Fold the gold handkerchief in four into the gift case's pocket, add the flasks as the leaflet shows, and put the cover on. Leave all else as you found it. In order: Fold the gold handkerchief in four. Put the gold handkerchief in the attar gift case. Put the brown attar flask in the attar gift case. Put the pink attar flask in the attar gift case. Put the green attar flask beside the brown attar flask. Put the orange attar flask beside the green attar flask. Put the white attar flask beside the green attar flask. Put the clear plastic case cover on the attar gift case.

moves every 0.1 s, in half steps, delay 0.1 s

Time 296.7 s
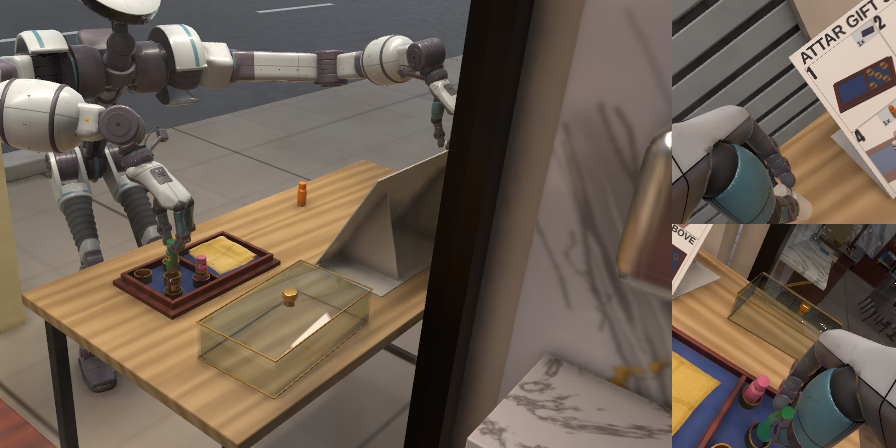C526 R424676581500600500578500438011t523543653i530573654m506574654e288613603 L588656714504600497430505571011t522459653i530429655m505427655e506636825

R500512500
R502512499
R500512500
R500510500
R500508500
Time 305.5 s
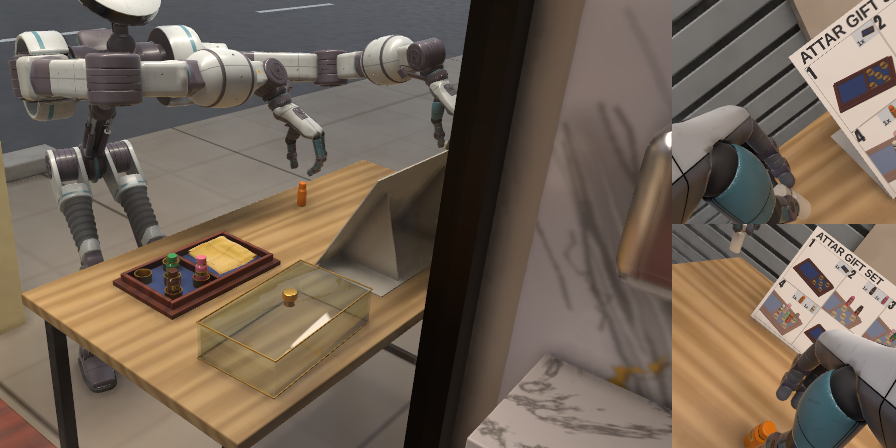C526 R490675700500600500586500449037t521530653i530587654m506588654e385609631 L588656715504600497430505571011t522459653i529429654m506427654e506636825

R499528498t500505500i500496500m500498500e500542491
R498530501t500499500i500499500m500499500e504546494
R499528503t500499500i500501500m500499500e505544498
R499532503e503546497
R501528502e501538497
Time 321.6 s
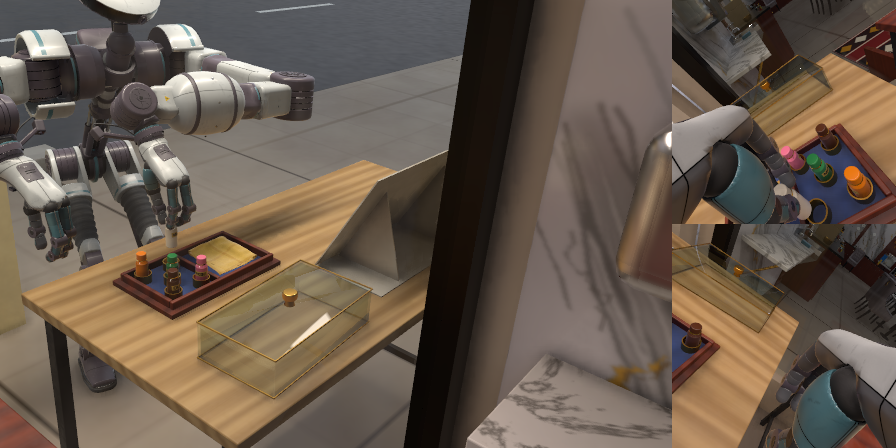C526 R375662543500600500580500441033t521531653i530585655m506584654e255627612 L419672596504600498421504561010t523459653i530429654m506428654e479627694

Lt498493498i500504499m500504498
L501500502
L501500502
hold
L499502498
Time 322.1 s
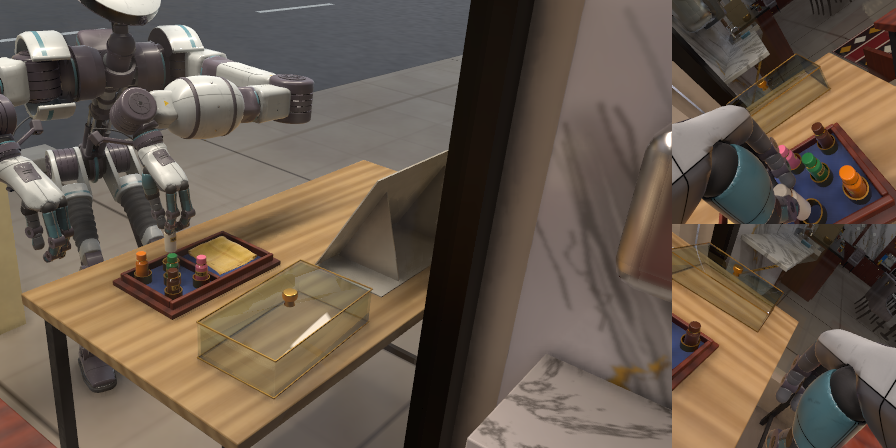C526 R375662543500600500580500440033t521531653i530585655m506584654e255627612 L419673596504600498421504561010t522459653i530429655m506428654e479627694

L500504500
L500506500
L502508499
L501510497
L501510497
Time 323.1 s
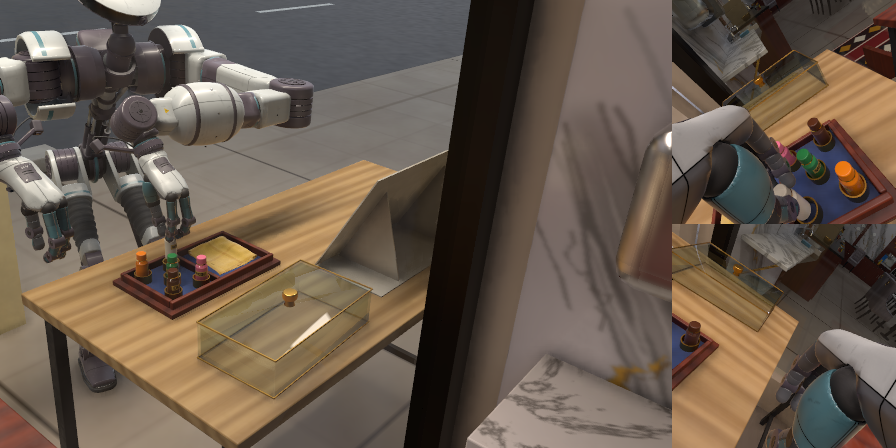C526 R375662543500600500580500441033t521531653i530585655m506584654e255627612 L419678596504600498421504561010t522459653i530429655m506428654e479630694

L500512500
L500512500
L500512500
L500510500
L498512501e498500501
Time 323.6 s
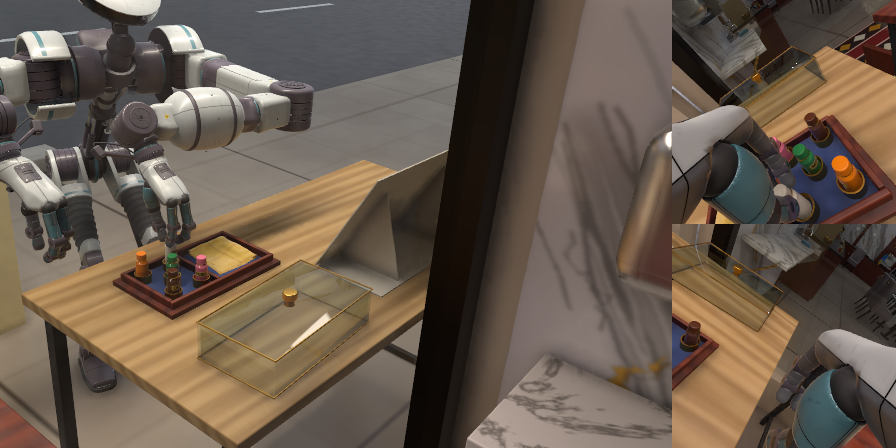C526 R375662543500600500580500441033t521531653i530585655m506584654e255627612 L419681595504600498421504561010t522459653i530429655m506428654e479632694

L498512501
L498512501
L501514502
L502510499
L500510500
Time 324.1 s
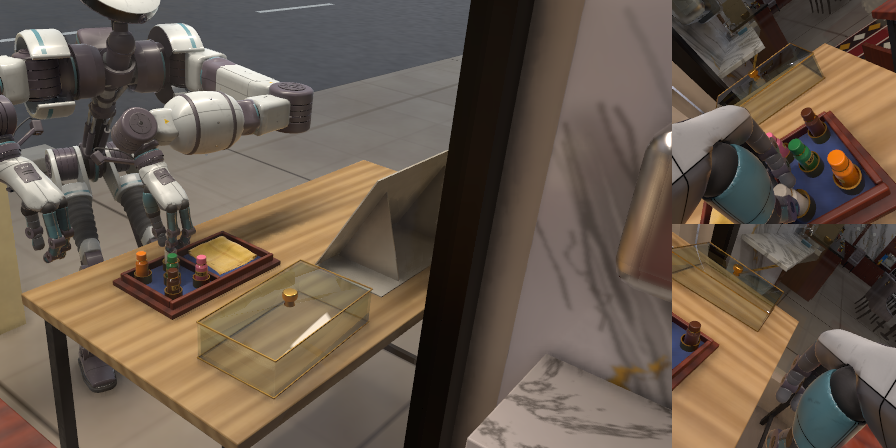C526 R375662543500600500580500441033t521531653i530585655m506584654e255626612 L419684595504600497421504561010t522459653i530429655m506428654e479633694

L500500500t499491497i500505498
L501498502
hold
L500500500
hold
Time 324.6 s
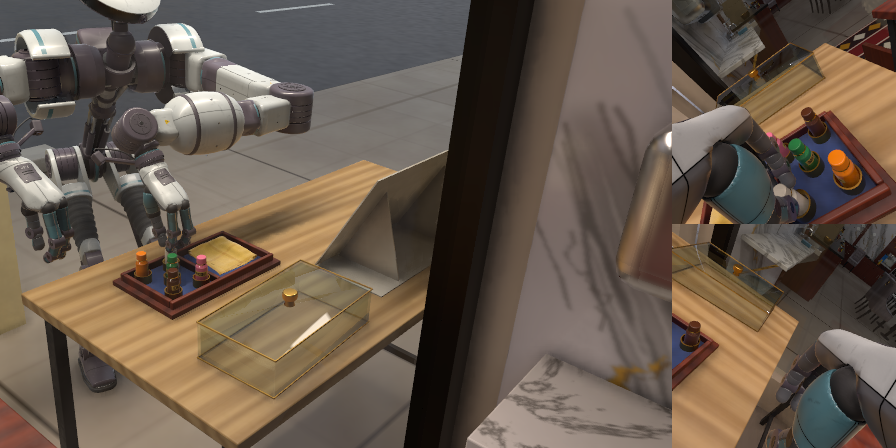C526 R375662543500600500580500441033t521531653i530585655m506584654e255626612 L419684596504600498421504561010t522459653i530430654m506427654e479633694

hold
Lt500495499i500502499m500503499
L500498500t500499500i500501500m500501500
Lt500501500i500499500m500499500
hold
Lt500501500i500499500m500499500
Li500499500m500499500
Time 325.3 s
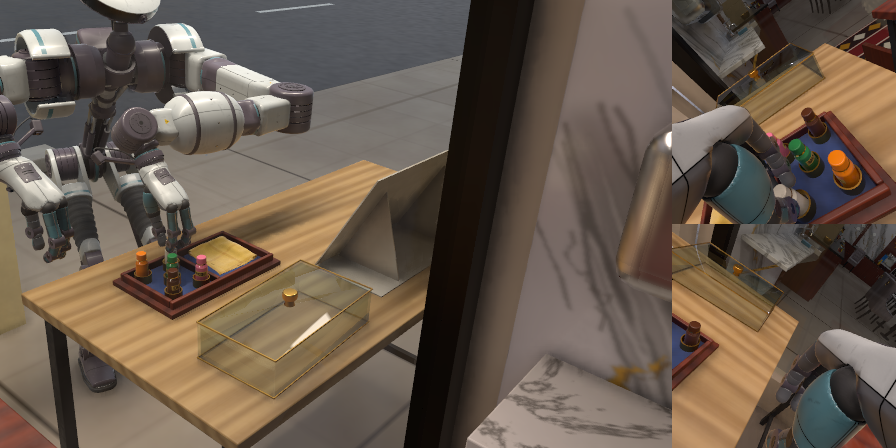C526 R375662543500600500580500441033t521531653i530585655m506584654e255626612 L419683596504600498421504561013t522461653i530428654m506426655e479633694

Lt500504500i500495500m500496500
Lt500508500i500488500m500490500
Lm500490500
Lm500494500
Lt500501500
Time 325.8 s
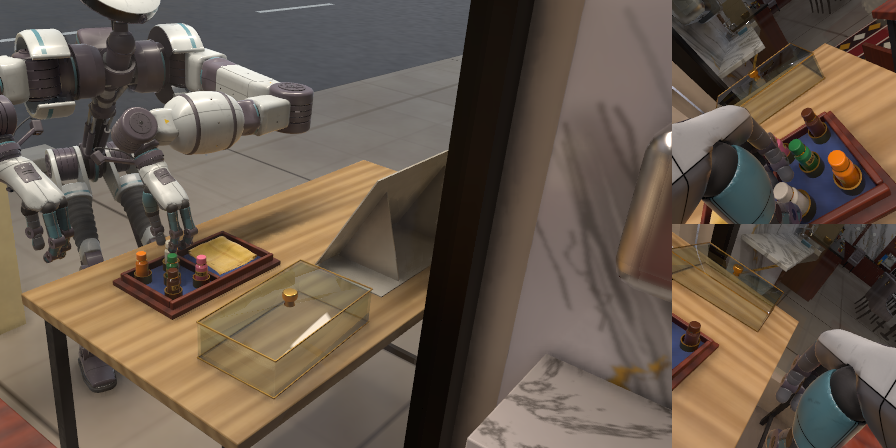C526 R375662543500600500580500441033t521531653i530585655m506584654e255626612 L419683596504600498421504561031t522468653i530417654m506416655e479633694

hold
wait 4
L500498500
L498496501
L498490501
L500480500
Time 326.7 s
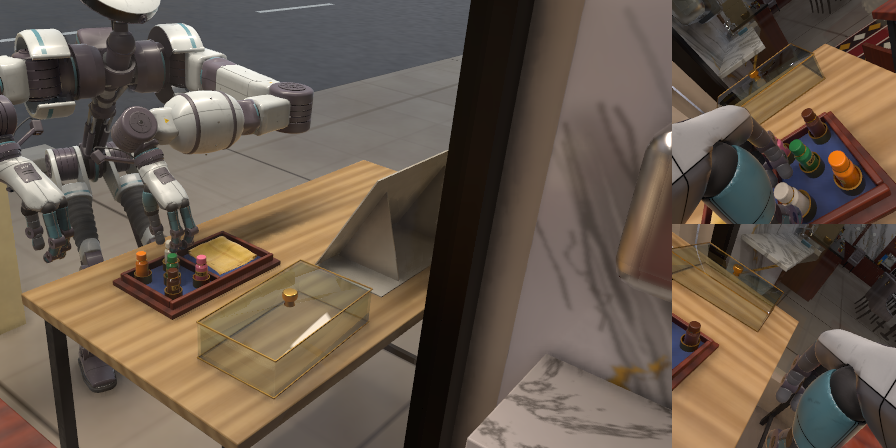C526 R375662543500600500580500441033t521531653i530585655m506584654e255626612 L419682596504600498421504561033t522469653i530416654m505416655e479633694

L500468500
L499460498
L499458498e497474497
L501462497e497474499
L502470499e500480500
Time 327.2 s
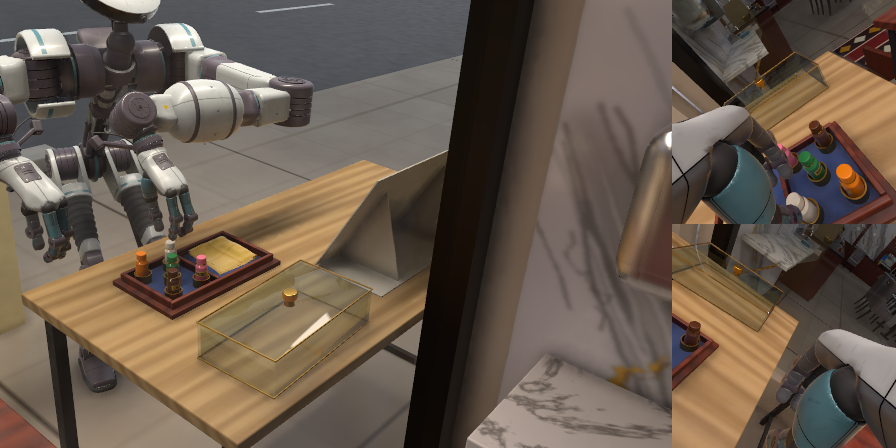C526 R375662543500600500580500441033t521531653i530585655m506584654e255626612 L419673595504600497421504561033t522469653i530416654m505416655e478627694

L501486502
hold
hold
hold
R512500497t500497500i500503500m500503500e512510493 L506492508
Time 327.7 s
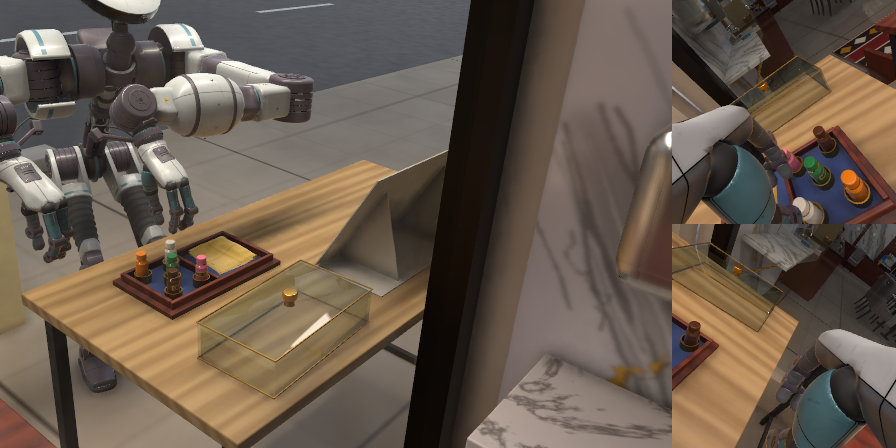C526 R375662543500600500580500441033t521531653i530585655m506584654e255626612 L419671595504600498421504561033t522469653i530416654m505416655e479626694

R527498492t500494500i500506500m500507500 L514484518500502500500
R549494487t500491500i500509500m500510500 L524476529500506500500
R566484482t500491500i500509500m500510500 L532466538500508500500
R582490483 L543468553500510500500e550484559
R593492483t500496500 L554474562500512500500e559486574
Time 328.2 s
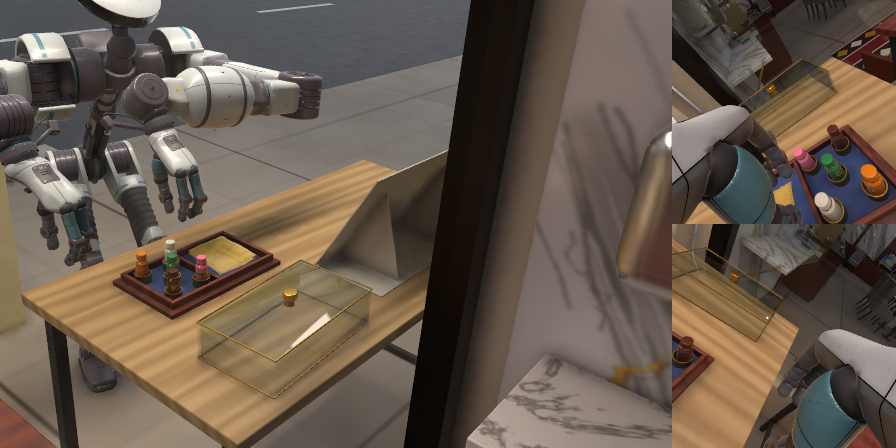C526 R388660539500600500580500441055t521521653i530595655m506596654e268627607 L426664604504600497425505566033t522469653i530416654m505416655e487625703

R599494487 L558482566500514500500e561494583
R601496490 L558486566500514500500e558500586
R600500493 L558488566500514500500e555502589
R598500494 L558488566500514500500e549502592
R596502495 L557492569500514500500e547504597
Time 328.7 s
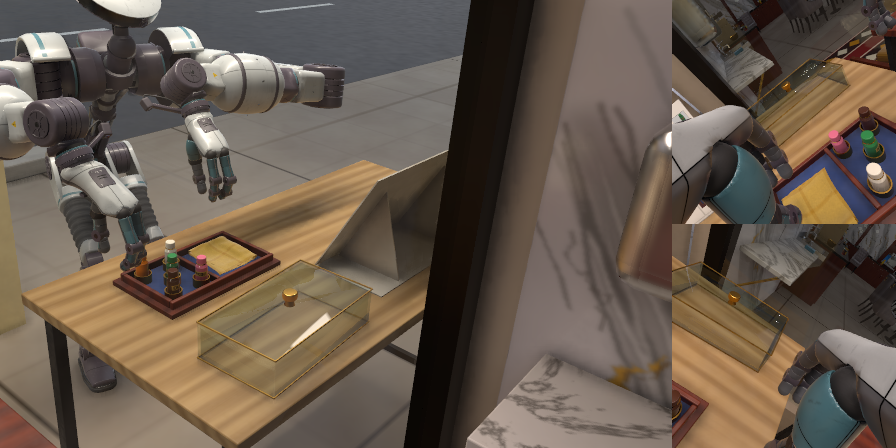C526 R414659536500600501580501441057t521519653i530596655m506597654e292624601 L441660621504600495434506575033t522469653i530416654m505416655e502624725

R597500496 L555494570500514500500e545506601
R596504499 L555496570500514500500e539508603
R597498501 L557492564500516500500e534508605
R597498501497498499500 L557494564500516500500e529506610
R597502503 L556496567500516500500
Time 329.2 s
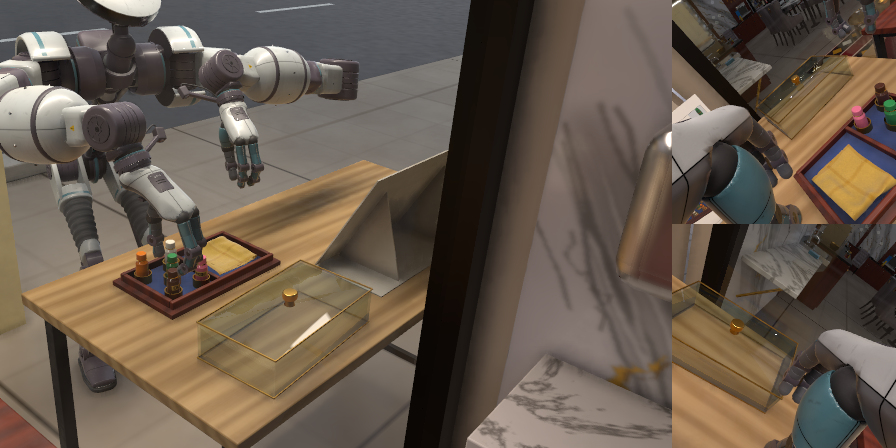C526 R440659536500600501581500441057t521519653i530596655m506597654e317622601 L456659639504600494445507583033t522469653i530416654m505416655e512626753

R597502503 L558496566498516501500
R598504505 L559500564498516501500
R600502504 L561500563497518499500
R602502507 L561500565497518499500e501508622
R600504508497498499500 L560500567496520500500e493504623
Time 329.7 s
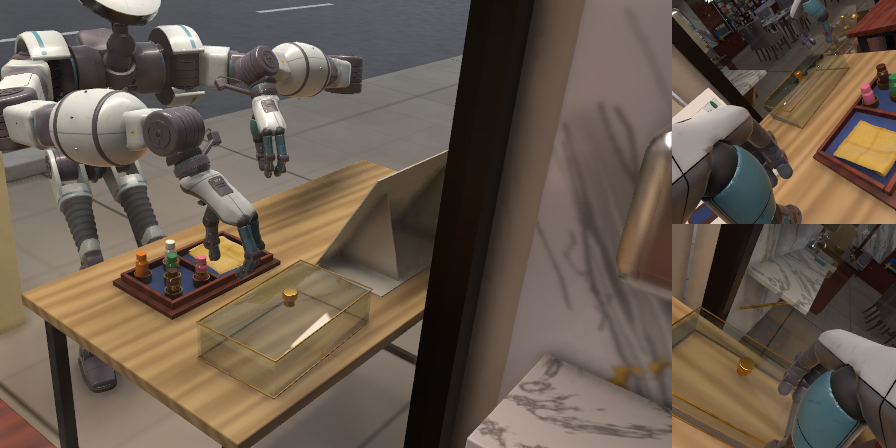C526 R466659537500600501581500441057t521519653i530596655m506597654e346622607 L471658656505600492459510591033t522469653i530416654m505416655e515629783

R596508510e616494549 L558496566496520500500e490504620
R585514508e606492552 L553498560496518500500
R569516509497500499500 L547500551496516502500
R550524509 L538504540498512501500
R537516503 L527500527498508501500
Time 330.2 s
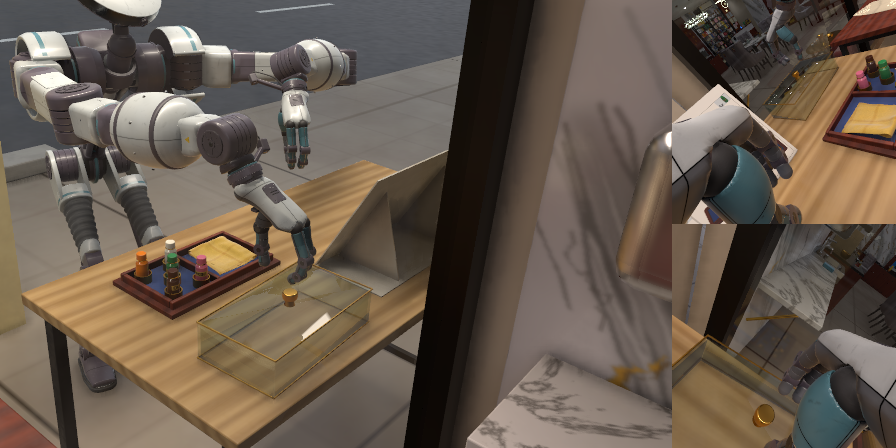C526 R486663540500600501582500442057t521519653i530596655m506597654e373622619 L485658670503599487473513596033t522469653i530416654m505416655e511631810

R518510501 L513500514
R506504499 L504500505500502500500
hold
hold
R502508499t500503500i500498500m500499500
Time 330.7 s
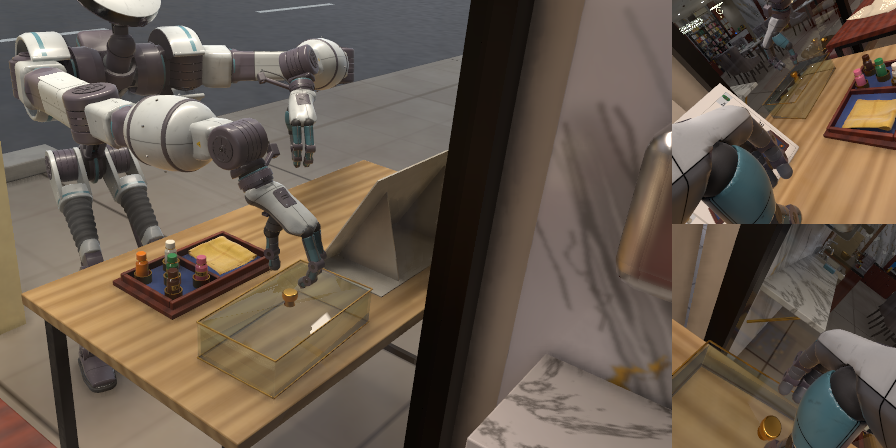C526 R488664540501600500582500442057t521519653i530596655m506597654e376622622 L486658672503599487476513596033t522469653i530416654m505416655e510631813

R501514497t500505500i500495500m500496500
R503520497i500496500
R502524495t500501500i500499500m500500501
R501526497t500505499i500497499m500499500
R499526498t500499500i500499500m499500500
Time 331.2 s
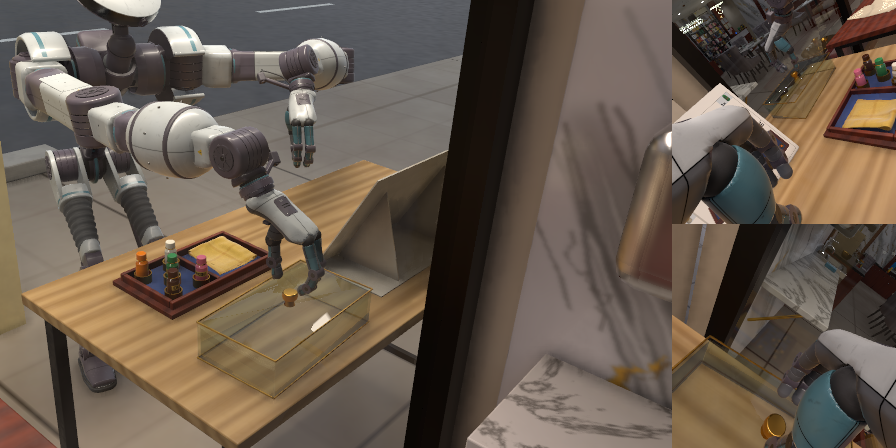C526 R489670539500600500582500442049t521524653i530592655m506594655e378625623 L486658672503599487476513596033t522469653i530416654m505416655e510631813

R499528498t500503500i500497500m500498500
R500528500t500499500i500501500m500498500
R502524499
R502518499t500499500
hold
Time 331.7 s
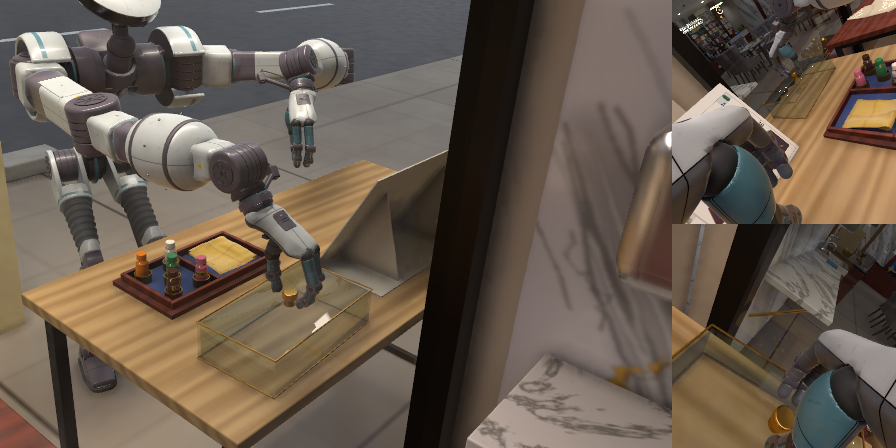C526 R489676539500600500582500442047t521525653i530591654m506592654e377628622 L486658672503599487476513596033t522469653i530416654m506416655e510631813

hold
hold
hold
R498500501t500501500i500499500m500498500
R499502503t500504500i500496500m500495500
Rm500495500
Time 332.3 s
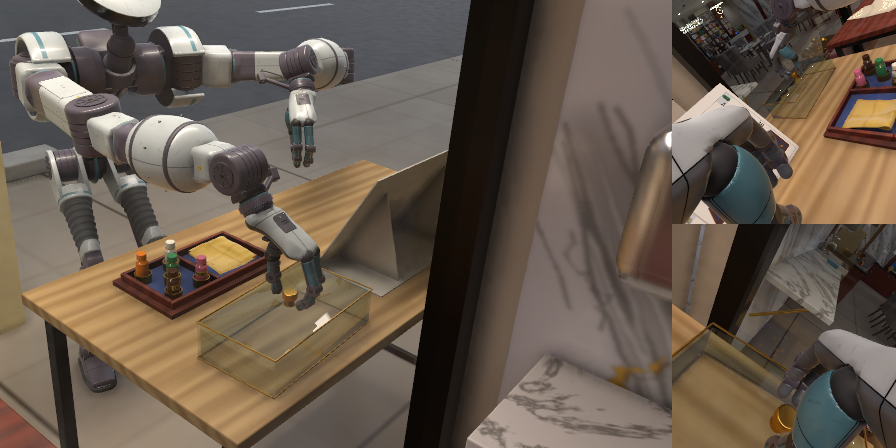C526 R489676539501600500582499442046t521525653i530591654m506591654e376629621 L486658672503599487476513596033t522469653i530416654m505416655e510631813

R498500501t500504500i500496500m500495500
Rt500503500i500496500m500495500
Rt500503500i500496500m500495500
Rt500503500i500496500m500495500
Rt500503500i500496500m500495500
